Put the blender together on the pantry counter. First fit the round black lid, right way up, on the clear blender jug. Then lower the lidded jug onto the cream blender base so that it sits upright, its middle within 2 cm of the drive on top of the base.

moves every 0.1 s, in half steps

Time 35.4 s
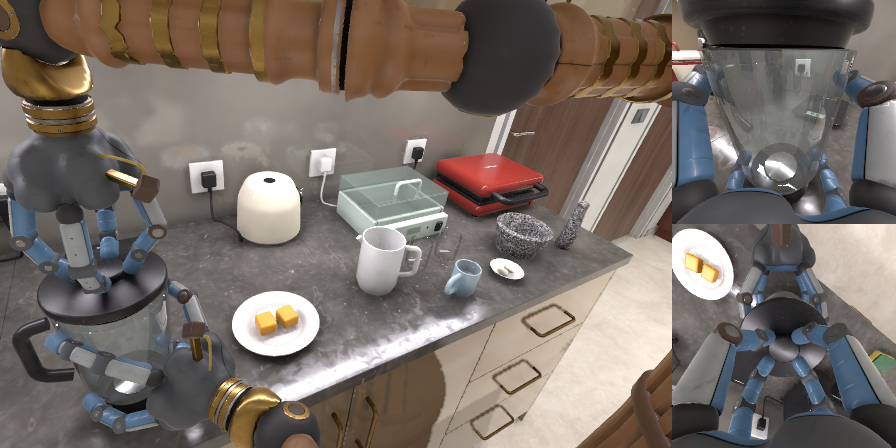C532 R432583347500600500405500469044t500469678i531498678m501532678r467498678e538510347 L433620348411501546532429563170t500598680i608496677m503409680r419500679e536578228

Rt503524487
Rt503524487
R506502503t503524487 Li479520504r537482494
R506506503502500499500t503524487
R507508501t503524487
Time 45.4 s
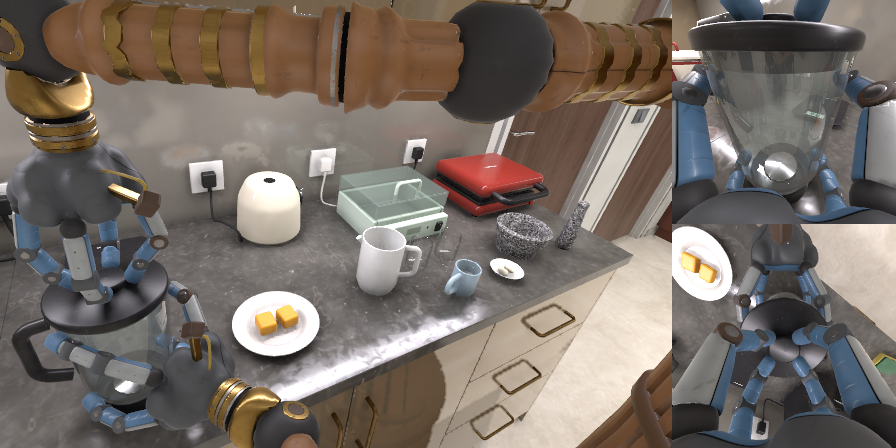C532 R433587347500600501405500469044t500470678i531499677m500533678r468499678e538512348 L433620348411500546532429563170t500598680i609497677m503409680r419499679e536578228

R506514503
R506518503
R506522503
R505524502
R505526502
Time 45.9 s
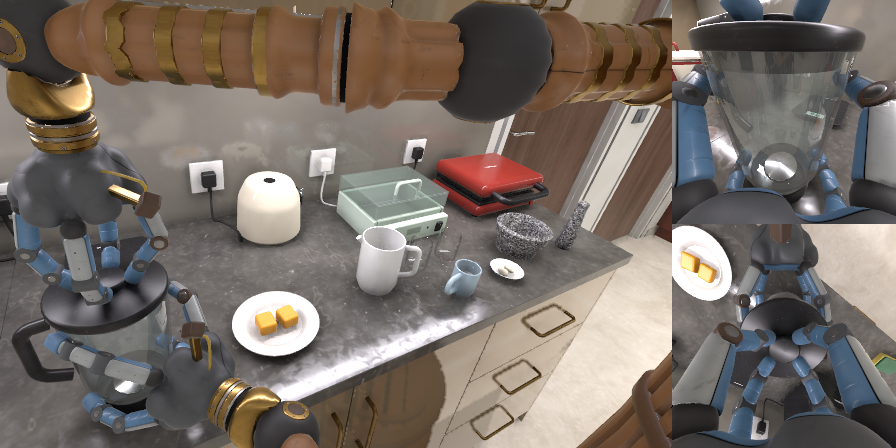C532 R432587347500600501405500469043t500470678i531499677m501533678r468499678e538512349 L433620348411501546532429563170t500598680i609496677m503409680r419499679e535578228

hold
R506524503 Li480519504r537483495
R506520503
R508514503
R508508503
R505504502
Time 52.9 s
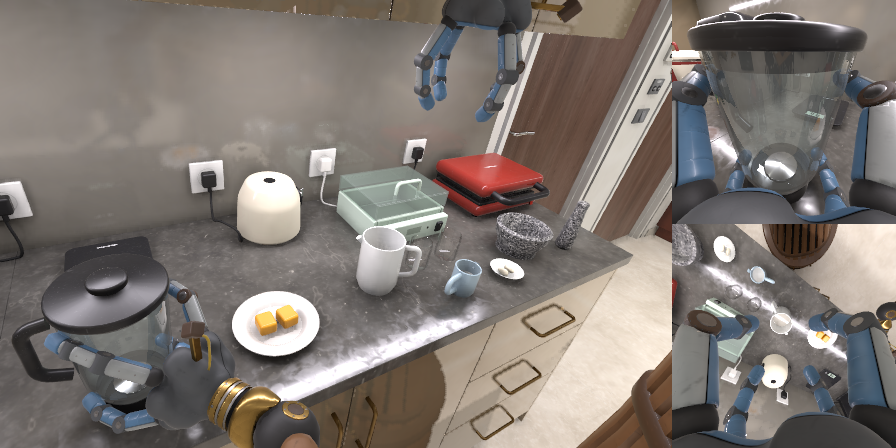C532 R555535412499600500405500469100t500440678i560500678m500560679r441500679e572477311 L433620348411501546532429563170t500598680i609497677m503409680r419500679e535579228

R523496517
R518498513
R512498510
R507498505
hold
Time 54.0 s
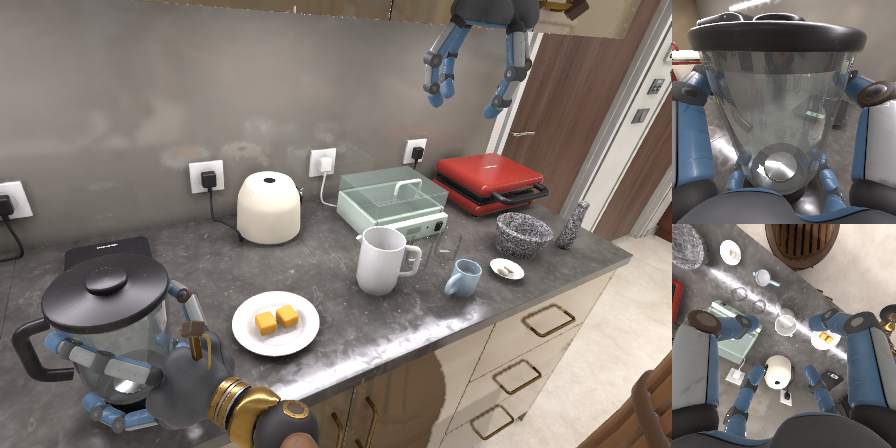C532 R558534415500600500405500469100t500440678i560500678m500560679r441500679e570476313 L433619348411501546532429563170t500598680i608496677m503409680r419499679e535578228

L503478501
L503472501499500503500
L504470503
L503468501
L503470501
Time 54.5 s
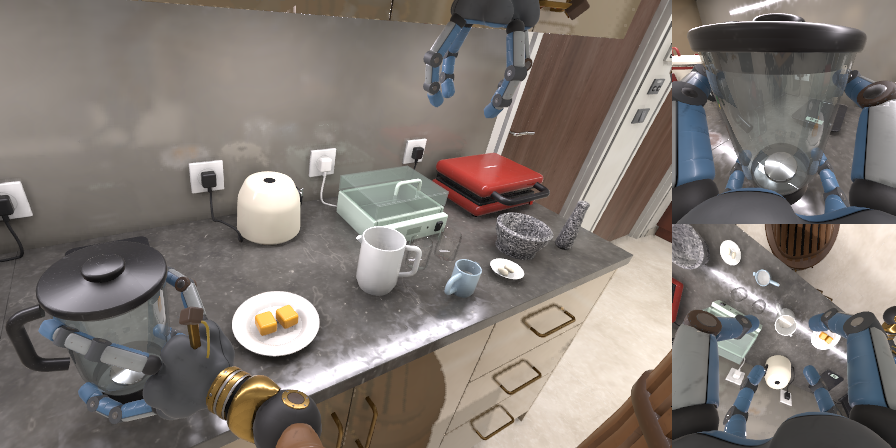C532 R559534415500600500405500469100t500440678i560500678m500560679r441500679e570476313 L433613348411500546532429563170t500598680i608496677m503409680r419499679e534576227

L503476501
L503482501
R504500503
hold
L503494501
hold
Lt499476503i481520504m481542498
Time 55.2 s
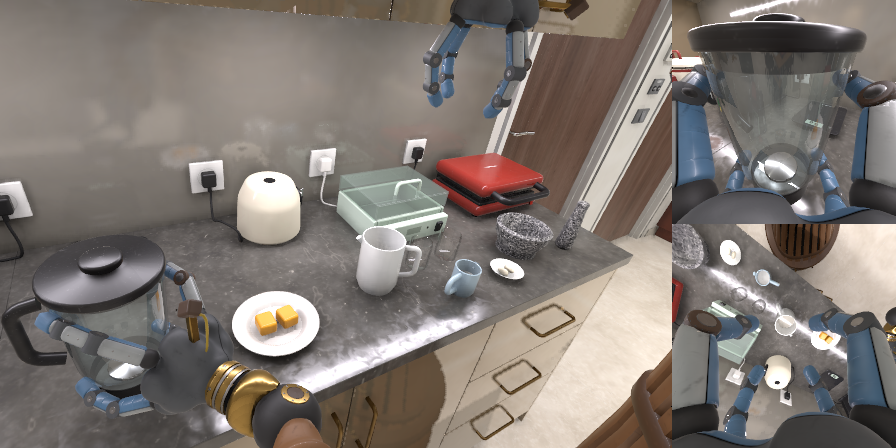C532 R558534415500600500405500469100t500440678i560500678m500560679r441500679e570476313 L433611348411500546532429563170t500598680i608496677m503409680r419499679e534575226

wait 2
L504492503
L505488502
L505482502
L504478503
L502472504
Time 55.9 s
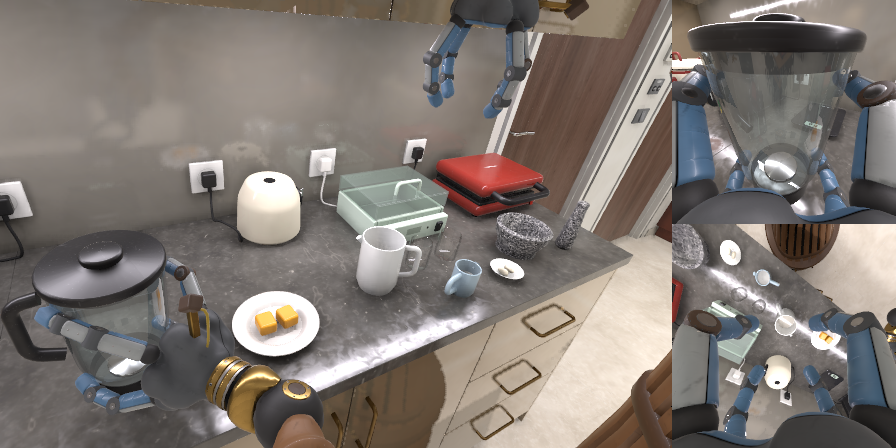C532 R558534415500600500405500469100t500440678i560500678m500560679r441500679e570476313 L433608348411500546532429563170t500598680i608496677m503409680r419499679e533574225

L504468503
L505464504
L504460507
L506456511
L506454511
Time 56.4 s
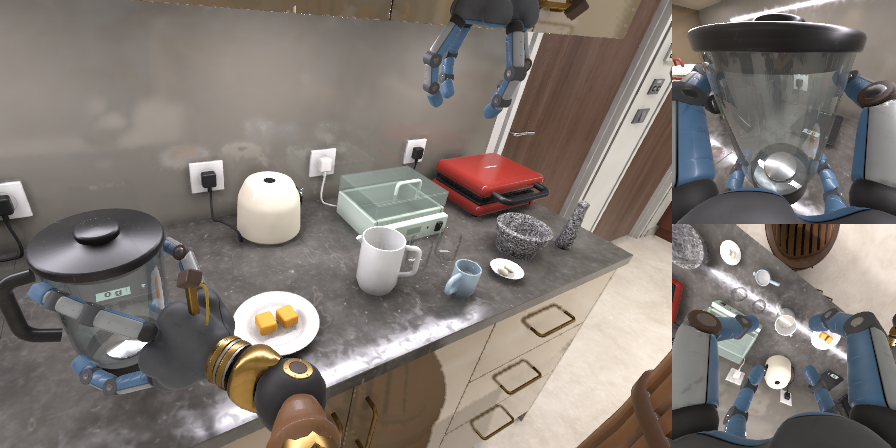C532 R558534415500600500405500469100t500440678i560500678m500560679r441500679e570476313 L434600350411500546532429563170t500598680i608496677m503409680r419499679e531569224

L507454514499502503500
L507452517
L509450522499504503500
L509452527
L512452532500504500500
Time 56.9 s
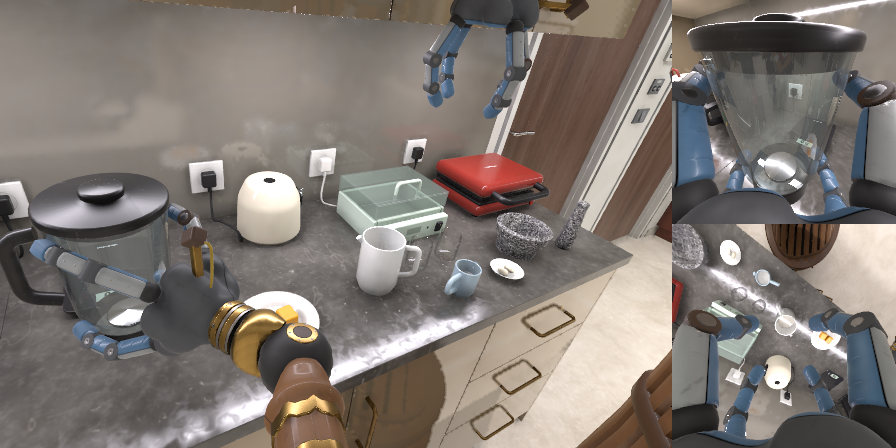C532 R558534415500600500405500469100t500440678i560500678m500560679r441500679e570476313 L435588355412500548534430562170t500598680i608496677m503409680r419499679e526563224

L514454535500506500500
L515454542499506503500
L515458546499506503500
L519460553501506502500
L519462558501506502500
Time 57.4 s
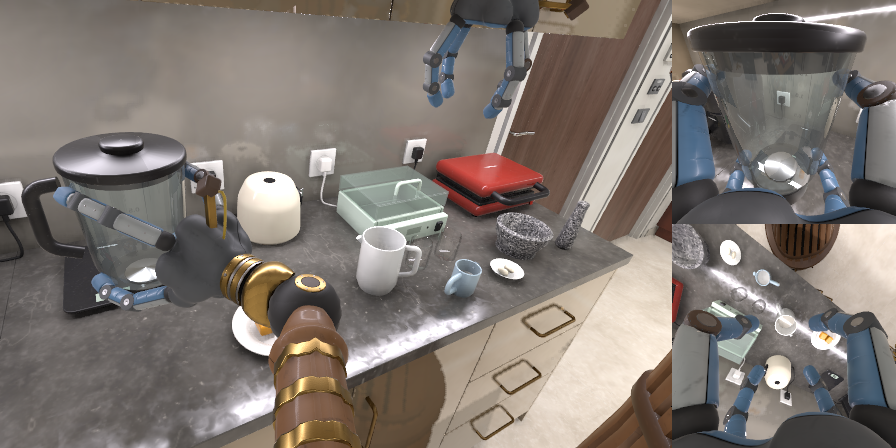C532 R558534415500600500405500469100t500440678i560500678m500560679r441500679e570476313 L438578365415500552537429561170t500598680i608496677m503409680r419499679e519558229

L523466565498506501500
L523466569498506501500e474494550
L526470575501506502500e476500558
L528474578501506502500e474498563
L529476582499506503500
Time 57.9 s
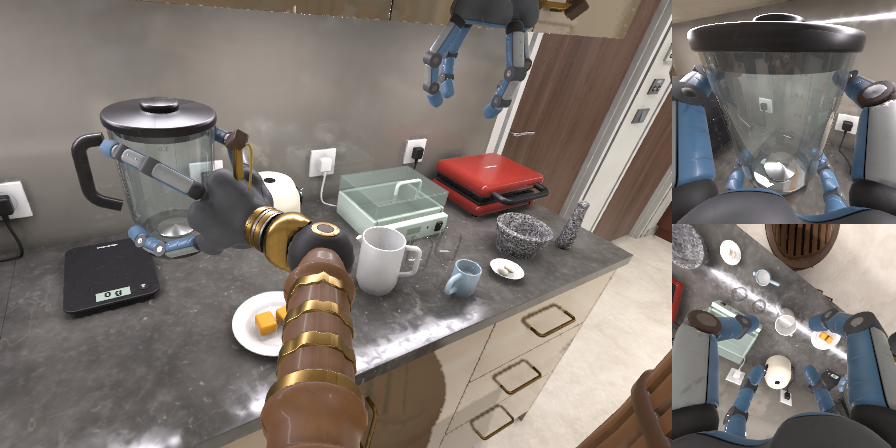C532 R558534415500600500405500469100t500440678i560500678m500560679r441500679e570476313 L444570386418500557540429558170t500598680i608496677m503409680r419499679e512556244

L529480586499506503500
L530484588500506500500
L531486590500506500500
L532486591499506503500
L532488591499506503500
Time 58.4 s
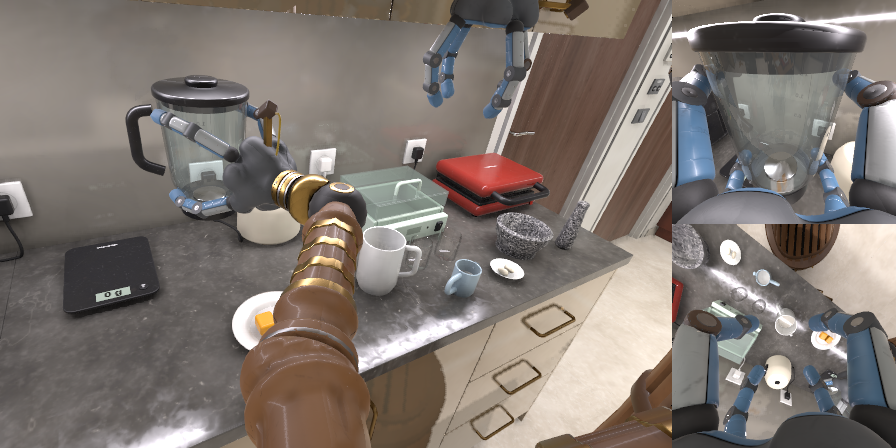C532 R558534415500600500405500469100t500440678i560500678m500560679r441500679e570476313 L451567411421500561544429556170t500598680i608496677m503409680r419499679e506555264

L530490591500506500500
L530494591500506500500
L530496588499506503500
L530498583499506503500
L528498580500506500500
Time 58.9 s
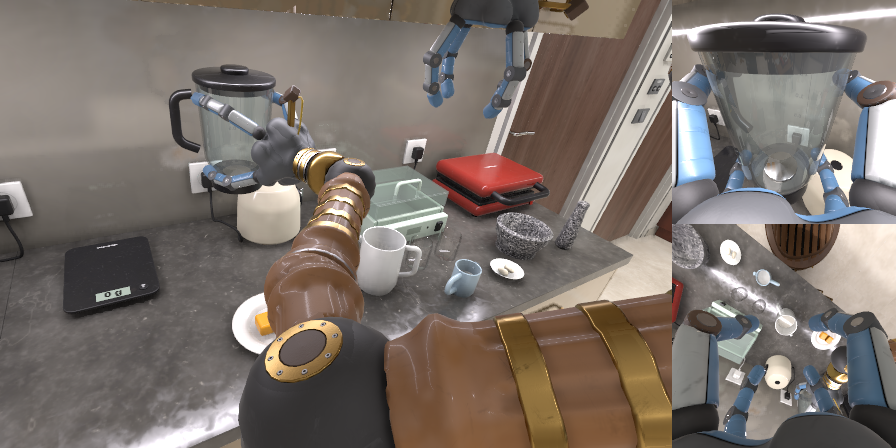C532 R558534415500600500405500469100t500440678i560500678m500560679r441500679e571476312 L458566436424500565547430554170t500598680i608496677m503409680r419499679e505554287

L526500575500506500500
L523502569499506503500
L523504565499506503500
L522504559500506500500
L519504553500506500500
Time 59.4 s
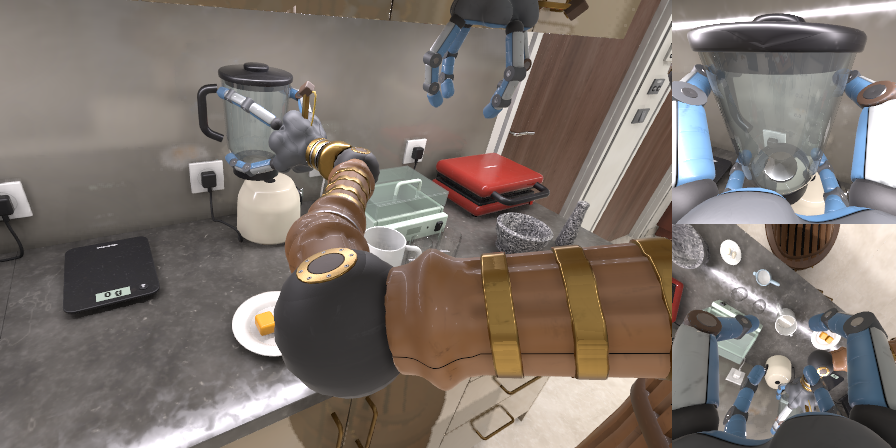C532 R558534415500600500405500469100t500440678i560500678m500560679r441500679e571476312 L464568456428500569549429551170t500598680i608496677m503409680r419499679e508554304

L517506545498506501500
L516506539
L511504535501504502500
L511504530501506502500
L509504522
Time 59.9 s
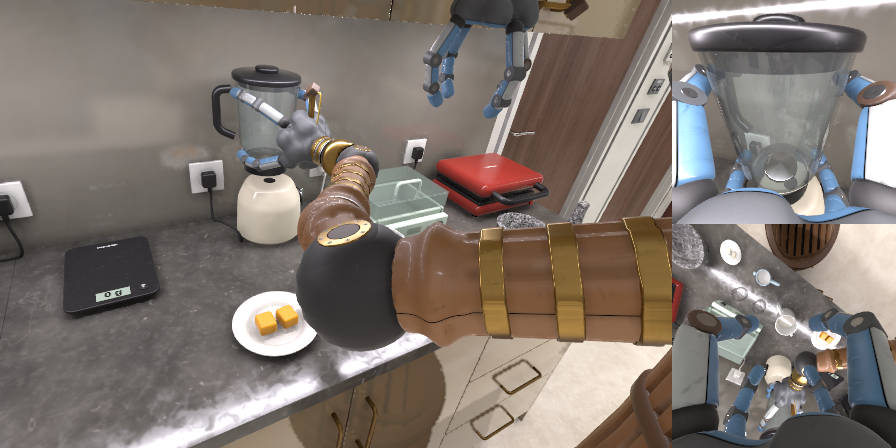C532 R559534415500600500405500469100t500440678i560500678m500560679r441500679e571476312 L468571467431500573551430549170t500598680i608496677m503409680r419499679e511554314

L507504517500502500500
L507504514500502500500
L508506511
L506504508499502503500
L505502506
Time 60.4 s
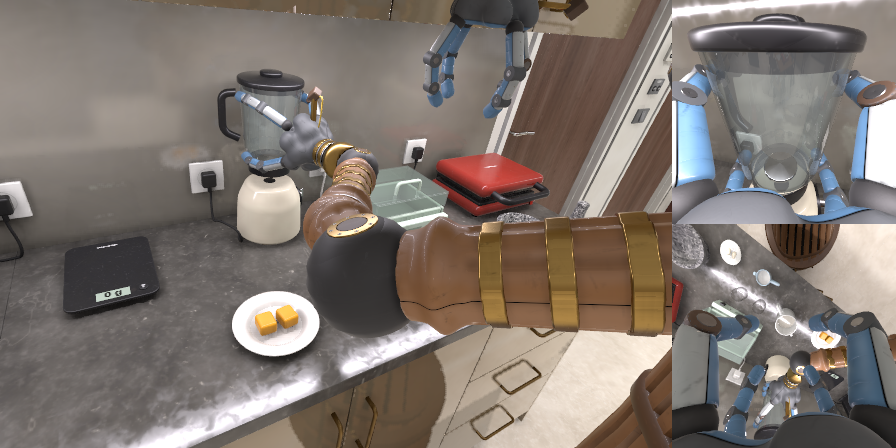C532 R559534415500600500405500469100t500440678i560500678m500560679r441500679e571476313 L469574472432500574552430548170t500598680i608496677m503409680r419499679e513554317

L504500503
L503500501500500500500
L503498501
hold
hold
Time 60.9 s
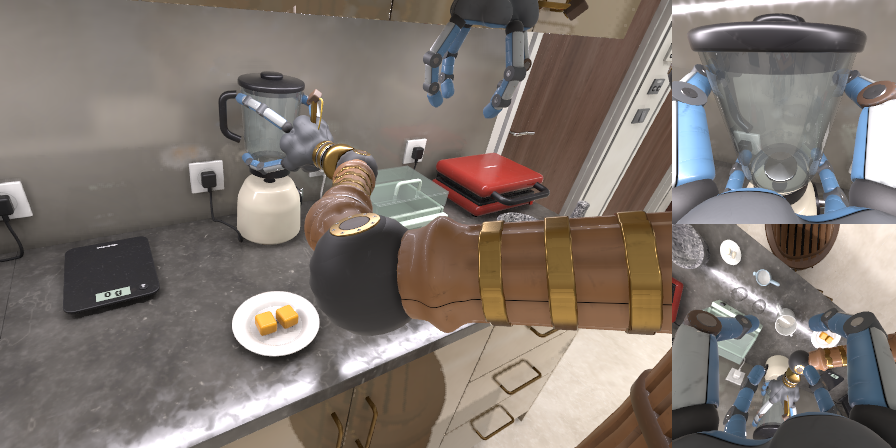C532 R559534415500600500405500469100t500440678i560500678m500560679r441500679e570476313 L469575473433500574552429548170t500598680i608496677m503409680r419499679e513555318

Lt499476503m482542498
Lt499476503
Lt499476503
Lt499476503
Lt499476503
L503494496t499476503i482519504
Lt499476503
L503494496t499476503
Lt499476503
Lt499476503
Lt499476503
Lt499476503
L501498497t499476503
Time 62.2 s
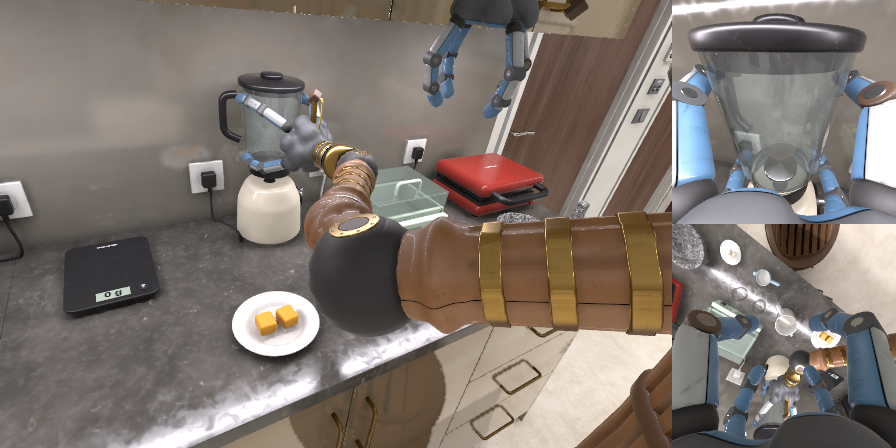C532 R559534415500600500405500469100t500440678i560500678m500560679r441500679e570476313 L469575472433500574552429548170t500598680i609496677m503409680r419499679e513555318

L501502497t499476503
L501506497t499476503
L502508499t499476503
L502510499500498500500t499476503
L502510499t499476503
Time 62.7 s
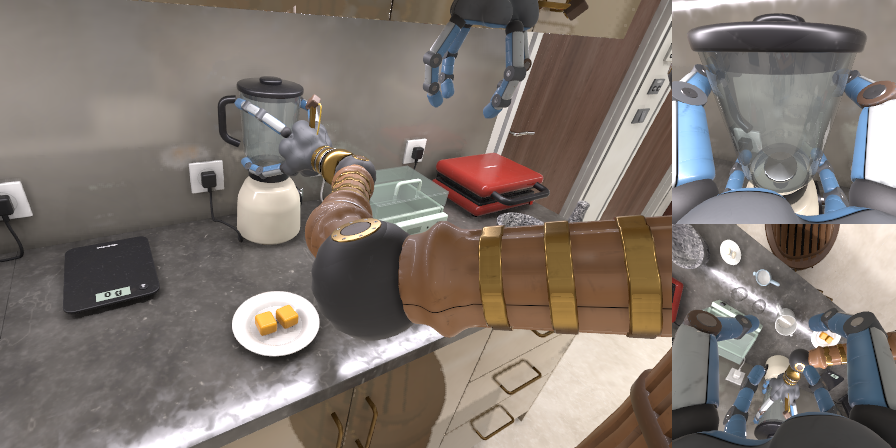C532 R558534415500600500405500469100t500440678i560500678m500560679r441500679e570476313 L469578472432500574552429548170t500598680i609496677m503409680r419499679e514556318

L501508497t499476503
L501506497t499476503
L502506499t499476503
L504504498t499476503
L504502498t499476503
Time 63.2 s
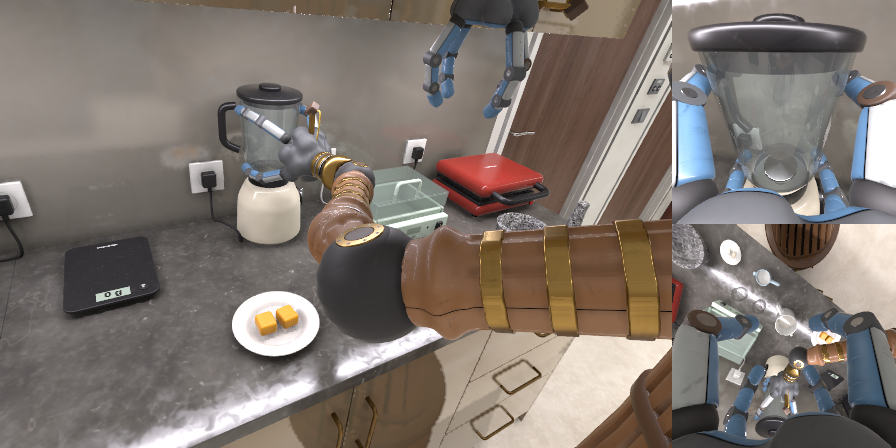C532 R558534415500600500405500469100t500440678i560500678m500560679r441500679e570476313 L468581472432501573551429548170t500598680i609496677m503408680r419499679e515558319

L503500496t499476503
L503500496t499476503
Lt499476503
L502502499t499476503
Lt499476503
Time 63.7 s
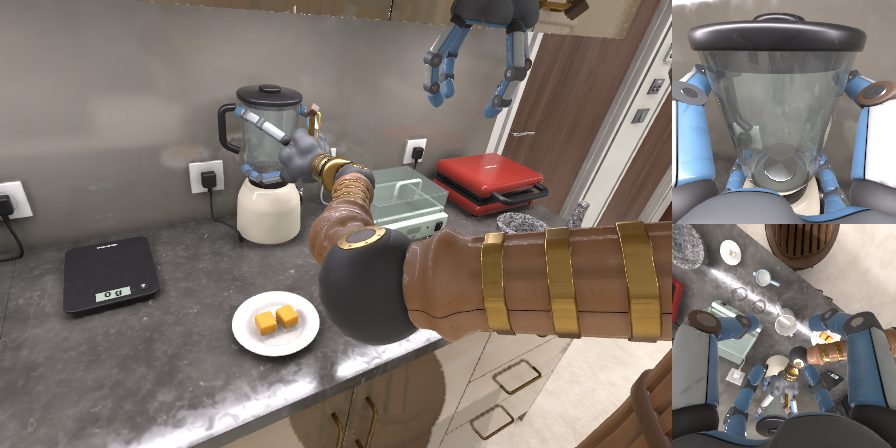C532 R559534415500600500405500469100t500440678i560500678m500560679r441500679e570476313 L468582472432501573551429548170t500598680i609497677m503409680r420499680e516558319

Lt499476503
L502502499t499476503
Lt499476503
Lt499476502
Lt499476502
Lt499476503
L504504498501500502500t499488502i490505503m493522501r519495499
L504502498t500500501i500500501m499500500r500500501
L502500499t500501500i501500500m499499500r499500500
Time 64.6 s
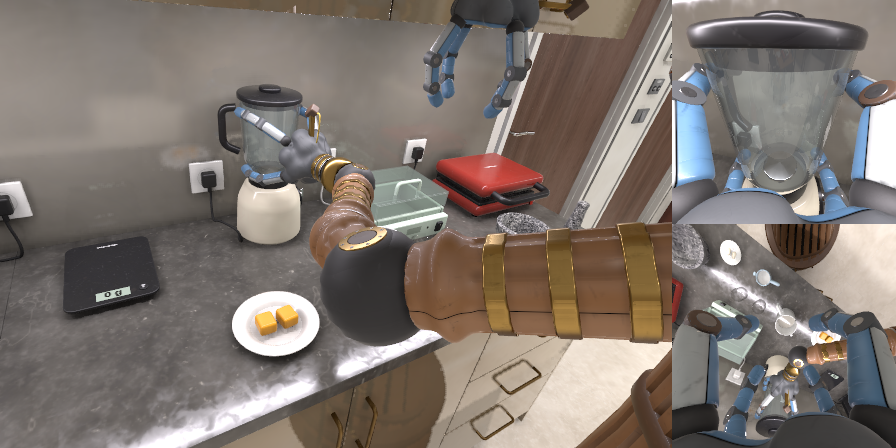C532 R559534415500600500405500469100t500440678i560500678m500560679r441500679e570476313 L468582472432501573551429548173t500600680i611496676m505408679r419501680e516559319

L502498499t500501500m498498500r498499500
Lt500501501i501501501m498498501r498499500
Lt500501501i501501501m499497501r497499500
L504496498t500505500i505502498m498490500r485499499
Lt500510498i509503494m497485498r476500499
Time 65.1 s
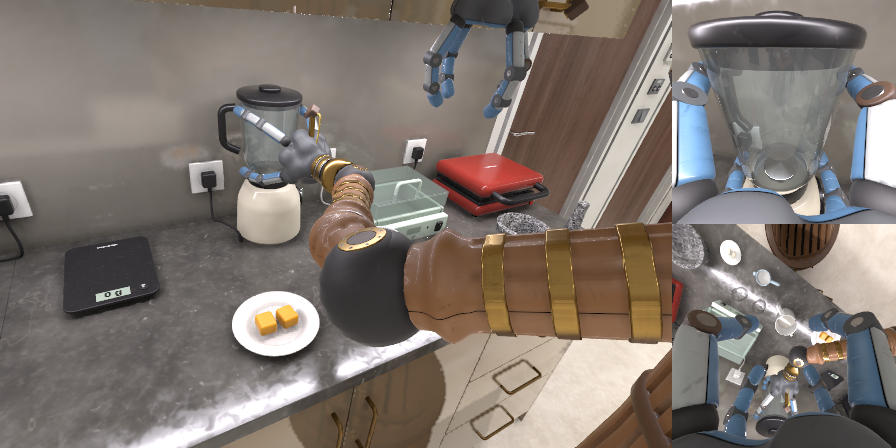C532 R559534415500600500405500469100t500440678i560500678m500560679r441500679e570476313 L468582472432500573551429548186t500606680i616497675m503399680r408500680e516559319

Lt500518493i516504489m497482495r471500495
L502498499t500515491i517502489m498482492r475500492
Lt500515489i516501490m499482489r479500489
L502498499t500515487m500481488r480500488
Lt500510492m500485491r485500491
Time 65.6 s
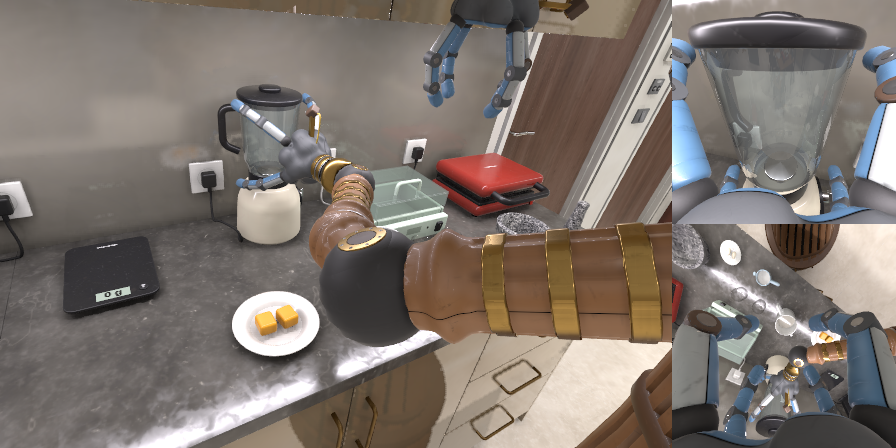C532 R559534415500600500405500469100t500440678i560500678m500560679r441500679e570476313 L468582472432500573551429548195t500631664i637500662m500371667r371500667e516559319

Lt500505495
hold
hold
L504498495
L507498492i499500500
L513498486i498500501
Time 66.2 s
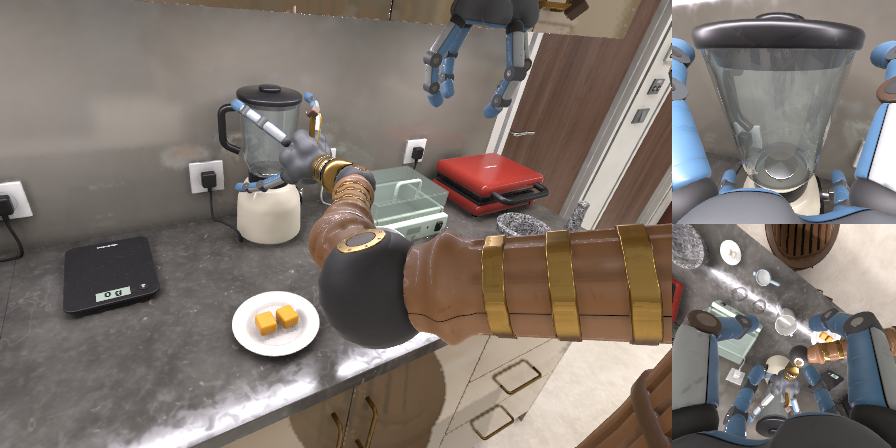C532 R559534415500600500405500469100t500440678i560500678m500560679r441500679e570476313 L469582472432500573551429548195t500634661i637500662m500365664r365500664e516559318

L519496481
L523498474
L527498470
L531498465
L532498463500500500500
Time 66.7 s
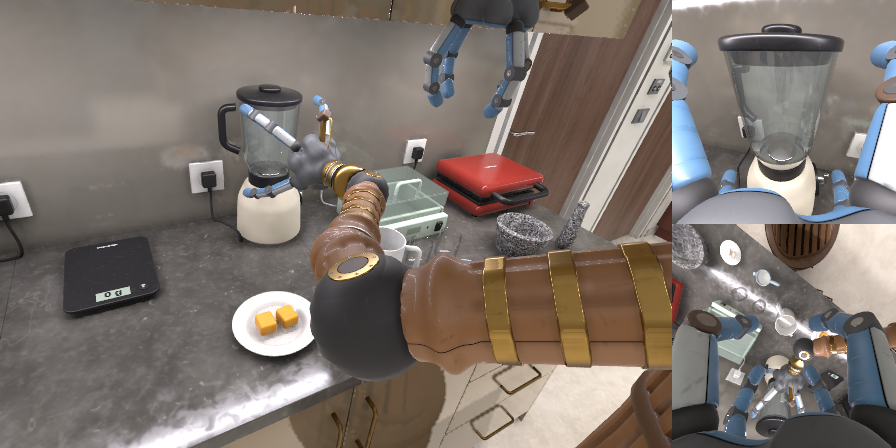C532 R559534415500600500405500469100t500440678i560500678m500560679r441500679e570476313 L475582464432500573551429548195t500634661i635500663m500365664r365500664e514561311

L535498459
L538496455
L539494454
L538494455
L537496454
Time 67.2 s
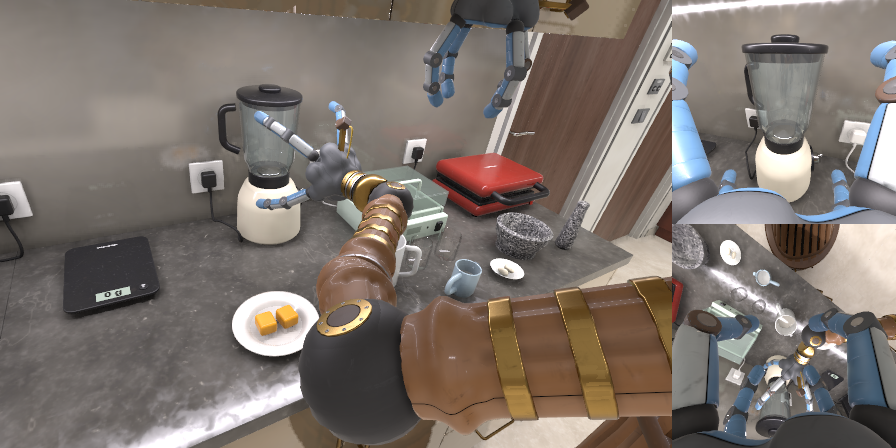C532 R559534415500600500405500469100t500440678i560500678m500560679r441500679e570476313 L485581452432501573551429548195t500634661i635500663m500365664r365500664e513565300

L535494455
L533492455
L530490459
L527492461
L523492466
